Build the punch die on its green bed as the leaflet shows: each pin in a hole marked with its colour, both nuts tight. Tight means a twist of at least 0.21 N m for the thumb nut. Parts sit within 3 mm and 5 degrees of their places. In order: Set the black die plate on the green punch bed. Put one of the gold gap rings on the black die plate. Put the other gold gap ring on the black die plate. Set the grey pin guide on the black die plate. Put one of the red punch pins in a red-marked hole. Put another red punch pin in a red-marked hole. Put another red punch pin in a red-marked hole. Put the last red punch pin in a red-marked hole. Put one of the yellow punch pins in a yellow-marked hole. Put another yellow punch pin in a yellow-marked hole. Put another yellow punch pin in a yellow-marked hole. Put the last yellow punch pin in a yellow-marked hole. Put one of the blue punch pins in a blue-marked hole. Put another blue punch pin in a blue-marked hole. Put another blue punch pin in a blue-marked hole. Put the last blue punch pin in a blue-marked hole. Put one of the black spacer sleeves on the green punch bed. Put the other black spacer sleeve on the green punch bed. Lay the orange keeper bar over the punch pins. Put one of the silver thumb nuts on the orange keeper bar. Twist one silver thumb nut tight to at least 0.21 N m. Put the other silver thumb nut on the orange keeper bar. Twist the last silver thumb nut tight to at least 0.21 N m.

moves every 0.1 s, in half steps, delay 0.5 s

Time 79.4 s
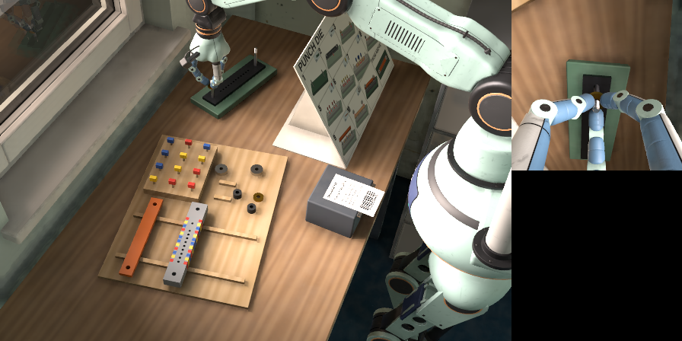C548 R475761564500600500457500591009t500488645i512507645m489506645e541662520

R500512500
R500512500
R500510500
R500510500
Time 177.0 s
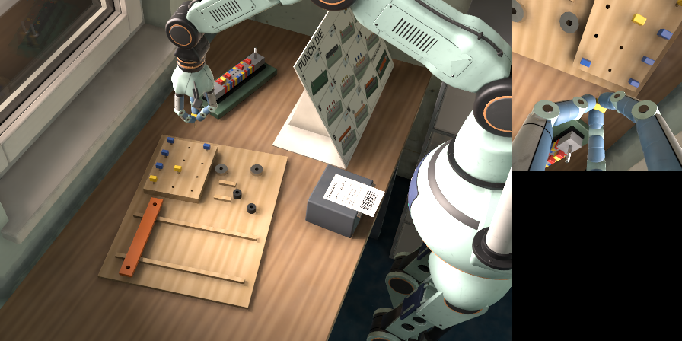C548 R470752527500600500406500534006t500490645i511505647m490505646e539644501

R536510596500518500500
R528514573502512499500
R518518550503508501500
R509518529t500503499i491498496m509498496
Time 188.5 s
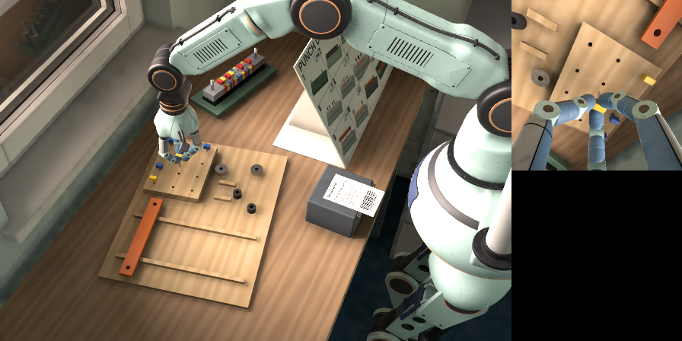C548 R461761500500600500403500523006t500490646i511505646m490506646e532650488

R546488619502522499500
R547494620502520499500i492498496
R546496619502520499500
R545500617500520500500
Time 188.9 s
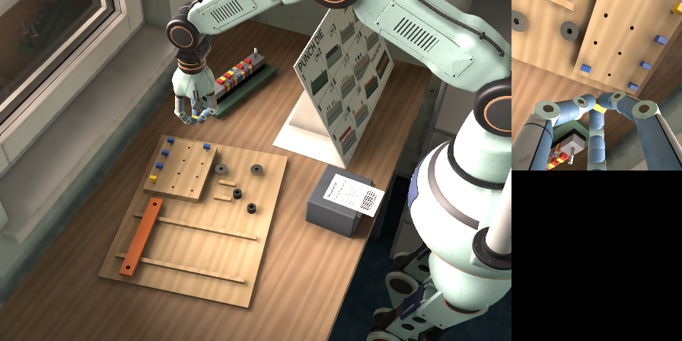C548 R470752525499600500407500536006t500490646i511505646m490506646e538642498

R544502615500518500500
R541508605502516499500
R533512591502512499500
R523518565500508500500
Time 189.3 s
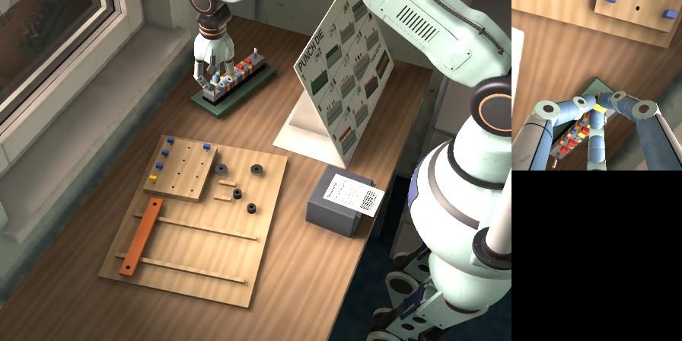C548 R480749551500600499414500550006t500490646i510505646m490506646e544643511

R517520543500506500500
R509512520m508498496
R503504505
R500500500503500501500
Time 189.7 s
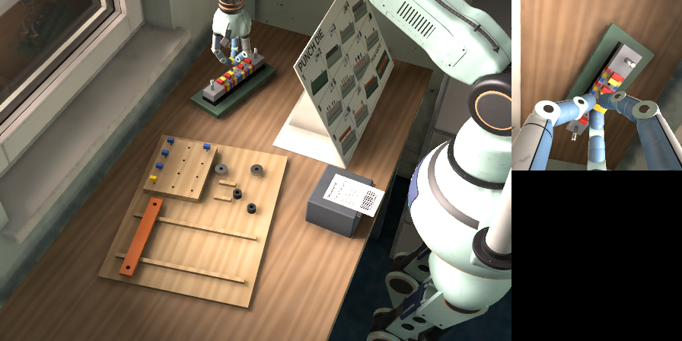C548 R489750574500600499421501561006t500490646i510505646m490506646e549649524

hold
hold
R501506497
R500512496500498500500
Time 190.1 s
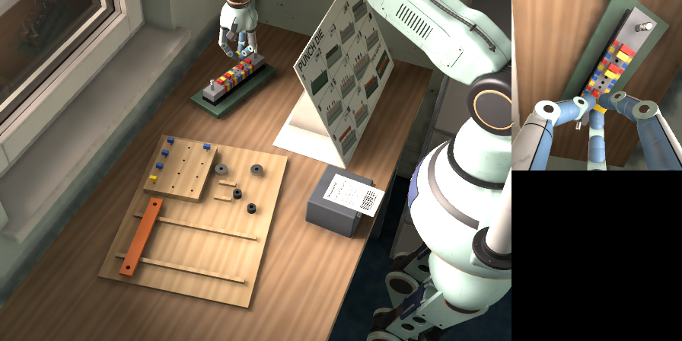C548 R492753582500600499423501564006t500490646i510506646m490506646e551655530

R500514496
R499514498
R501512502
R500510504
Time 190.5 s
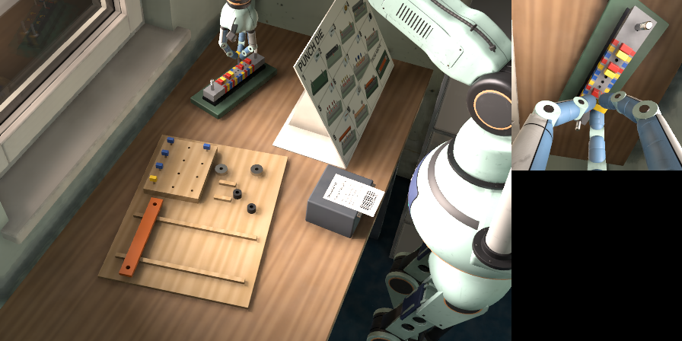C548 R492753582500600500423500564006t500490646i510506646m490506646e551655529

R500508504
R499508503
hold
hold
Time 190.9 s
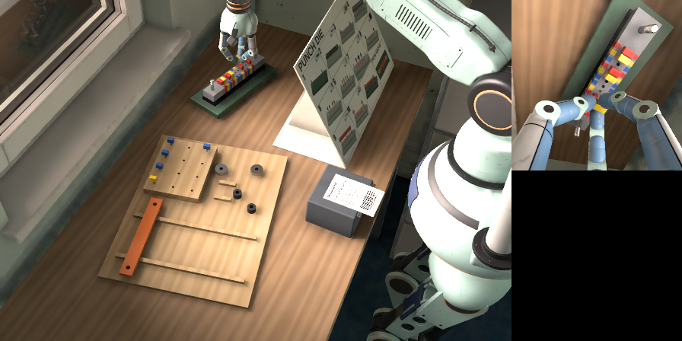C548 R492756582500600500422500563006t500490646i510506646m490506646e550656529

hold
R500502500
R500506500
R500510500
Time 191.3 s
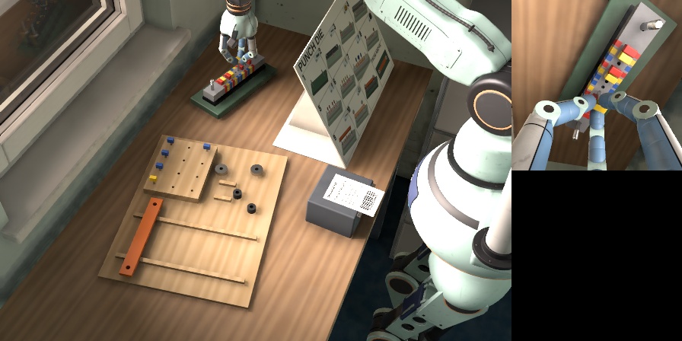C548 R492758582500600500422500563006t500490646i510506646m490506646e550657530

R498512501
R498512501
R500510500
R500506500
hold
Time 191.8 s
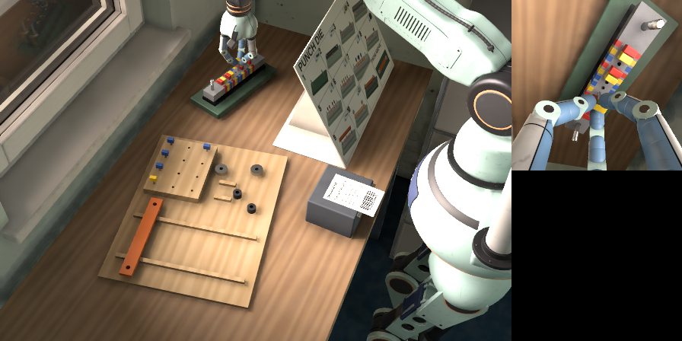C548 R492759582500600500422500563006t500490646i510506646m490506646e550658530

hold
Rt500502499i494498497m507498497
Rt500501500i498499499m502499499
Rt500499500i501501500m499501500
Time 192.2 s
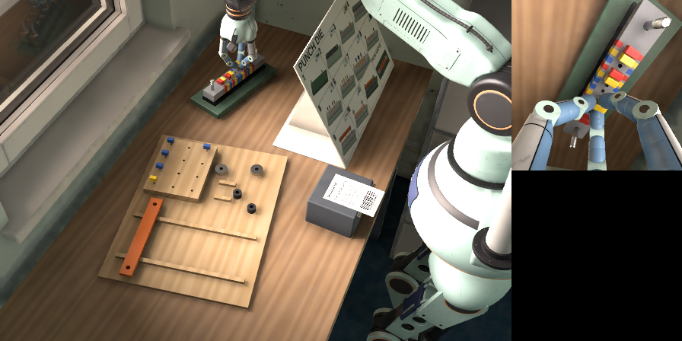C548 R492761582500600500422500563006t500490646i510506646m490506646e550660531

Rt500497500i503502500m497502500
Rt500495500i504503500m496503500
Rt500494500i504503500m496503500
Rt500495500i502502500m497501500
hold
R500496500
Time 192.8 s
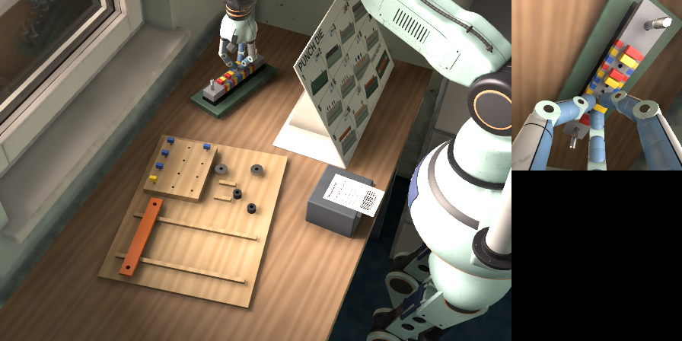C548 R492761582500600500422500563008t500490646i512506647m489506647e550660531

R498476496t500499501
R493458488
R478460455500496500500
R463476422499490498500
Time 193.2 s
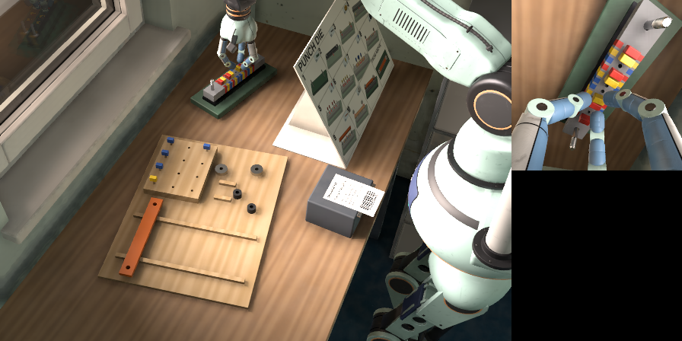C548 R492761583500600500422500563017t500484646i515509647m485509647e550660531

R450486400499486498500
R448494394500486500500
R447498392500486500500
R446500391498484501500
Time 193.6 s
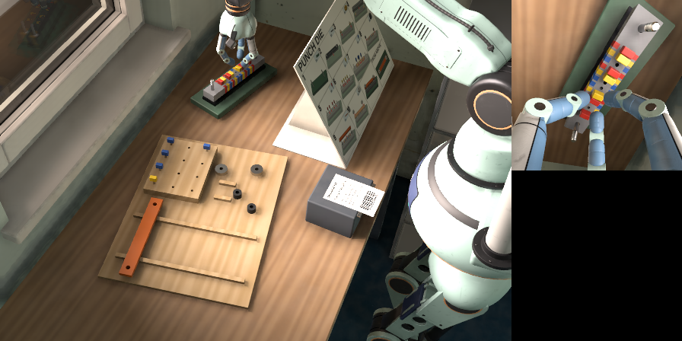C548 R491757581500600500422500563020t500482647i515509647m484509646e550656529

R446502391498482501500
R448504394500482500500
R448508394500482500500
R448508394498482501500
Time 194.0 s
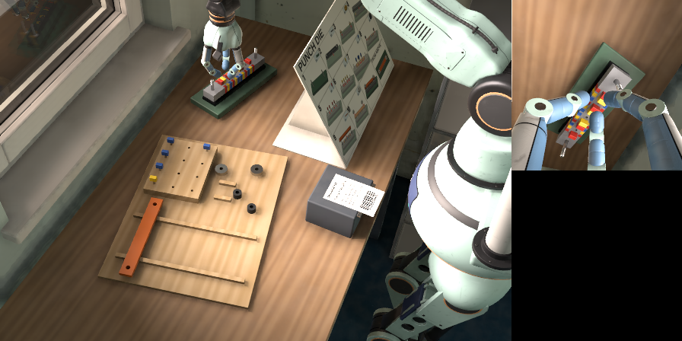C548 R482753562500600500417500556020t500482647i515509646m484509646e545650519

R448510394498482501500
R446512391500482500500
R448516392500484500500
R449518398500486500500
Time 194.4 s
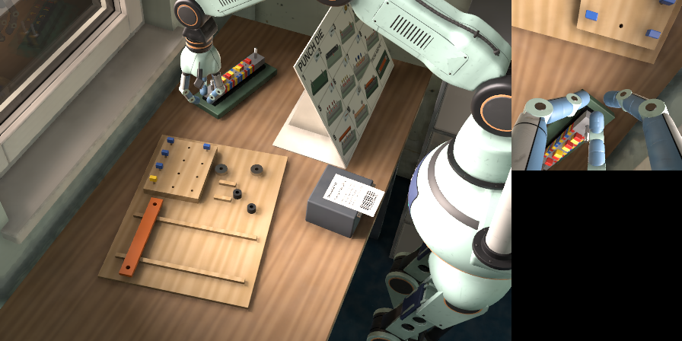C548 R470753538500600500411500545020t500482647i515509646m484509646e539648507

R456522410498488501500
R463524422498490501500
R472524444
R482524467500496500500
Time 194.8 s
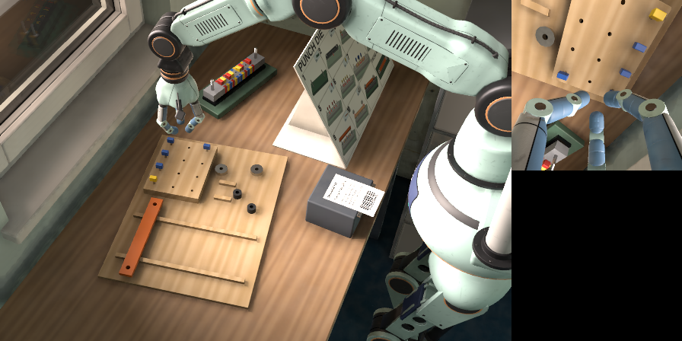C548 R459756515500600500405500532020t500482647i515509646m484509646e533652495

R492514486
hold
hold
hold
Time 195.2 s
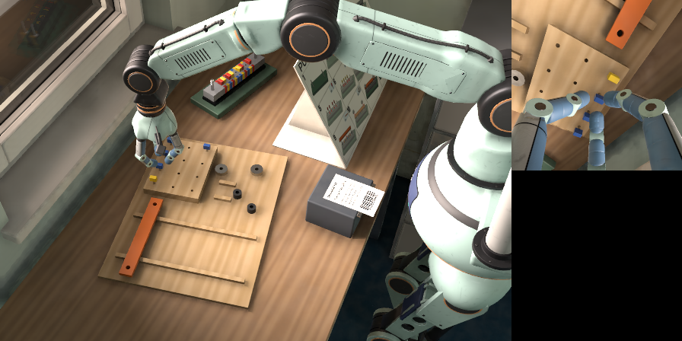C548 R450759496500600500403500524020t500482647i515509646m484509646e527662484

R500510500498498501500
R502520499
R502522499501498502500
R500518500
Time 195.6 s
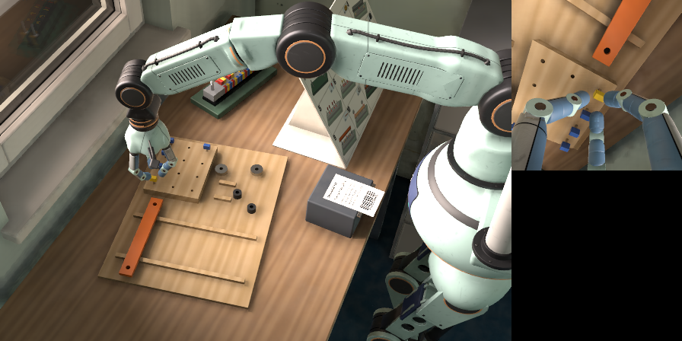C548 R447763490501600500402501522020t500482647i515509646m484509646e526667482

R500514500500500500500
R498510501
hold
R500502500
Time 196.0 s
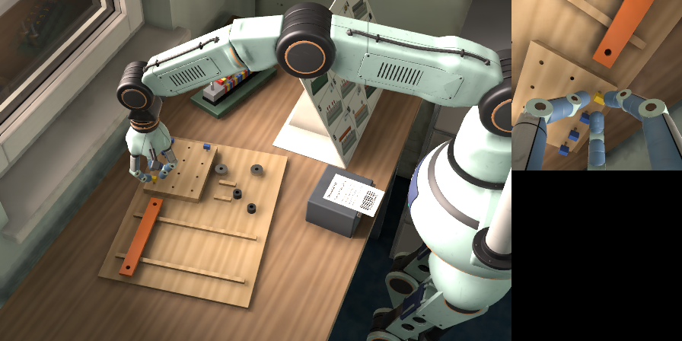C548 R447765490500600499402500521020t500482647i515509646m484509646e526667482

hold
hold
hold
Rt500506500i496497500m504498500
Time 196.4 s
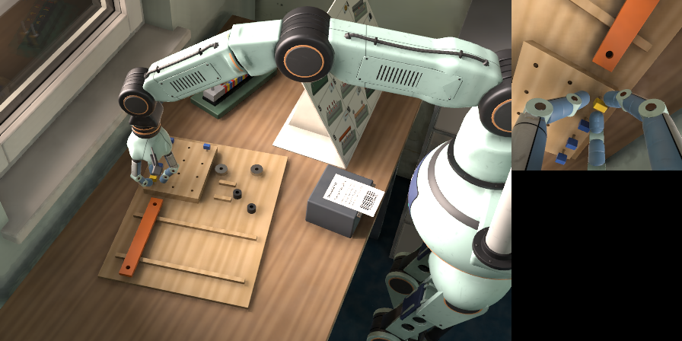C548 R447768490500600500402500521020t500482647i515509646m484509646e526669482

hold
Rt500506500i496497500m504498500
Rt500506500i495497500m504498500
Rt500506500m504498500
Rt500504500i499500500m501500500
Rt500503498i495497497m505497497
Rt500504496i491495494m508495494
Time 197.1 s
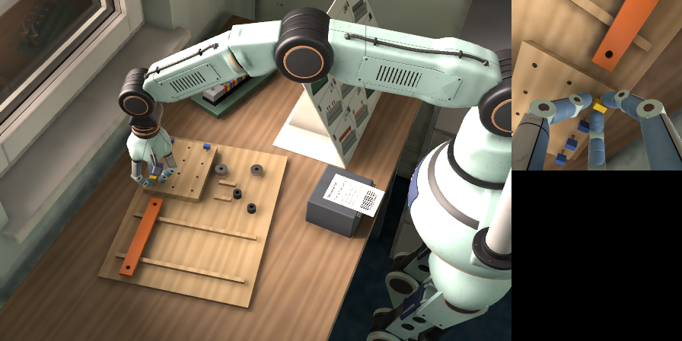C548 R447769490500600500402500521016t500485647i514508647m486508647e526670482

Rm508495495
Ri492497496m507497497
Rt500504498m507498497
hold
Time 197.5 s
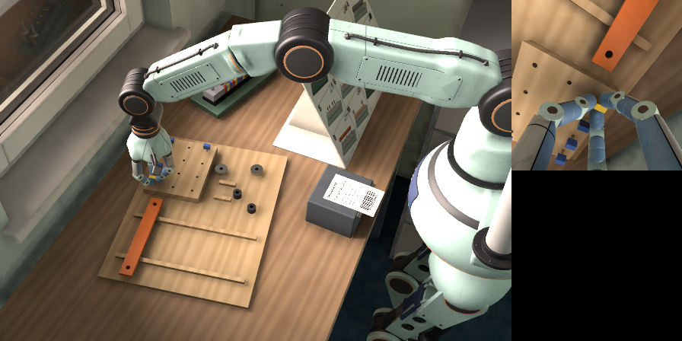C548 R447769490500600500402500521007t500491648i511506648m488507648e526670482

hold
R500480500
R502460504
R511444521500504500500
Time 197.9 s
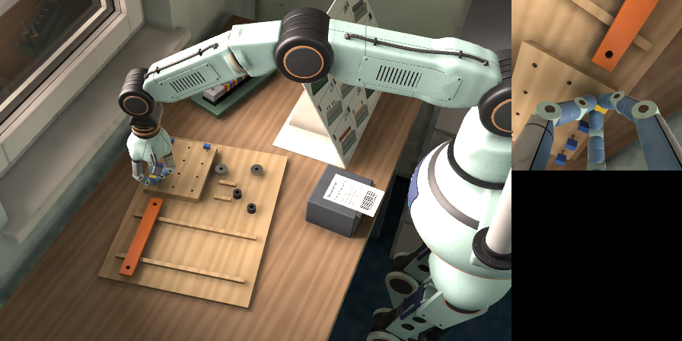C548 R447769490500600500402500521005t500491646i510505646m489505646e526670482

R524438544500506500500
R537440573500510500500
R548454592499512498500
R552466604499514498500
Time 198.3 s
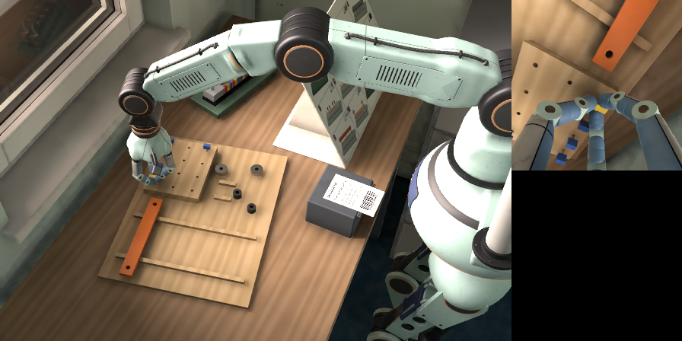C548 R447767490500600500402500521005t500491646i510505646m489506646e526668482

R553474608500516500500t500503499i492498496m508498496
R555480607502516499500
R554484605502516499500
R553488608499516498500
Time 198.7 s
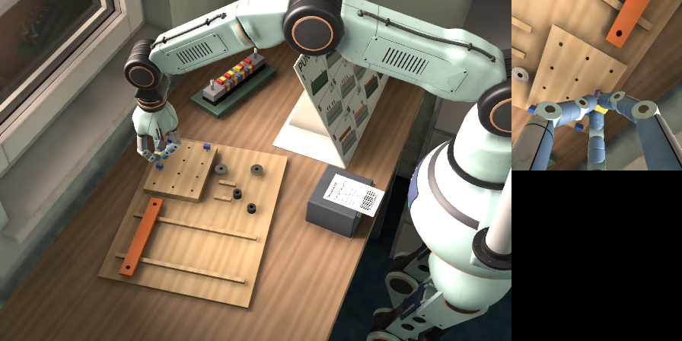C548 R452755499499600500403499525005t500492646i510505646m489506646e530655487

R553490608499518498500
R556494608502518499500
R556496608502516499500
R556500608500516500500
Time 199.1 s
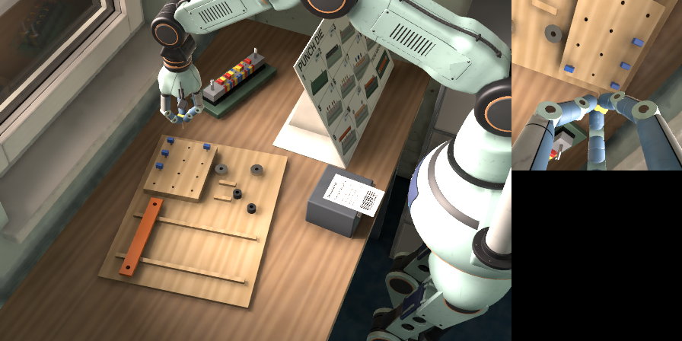C548 R463749522499600500407499536005t500492646i510505646m489506646e537646498

R554502609500516500500
R552506606502516499500
R553512603502514499500
R549516596500512500500
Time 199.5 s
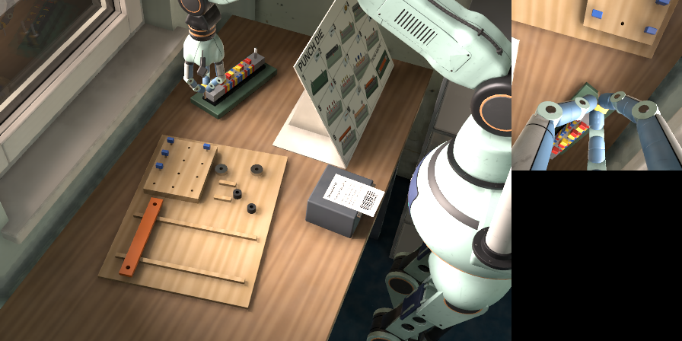C548 R475747546500600499412500548005t500492646i510505646m489506646e543643510

R540520578500508500500
R528524556502506499500
R516524534
R509516516
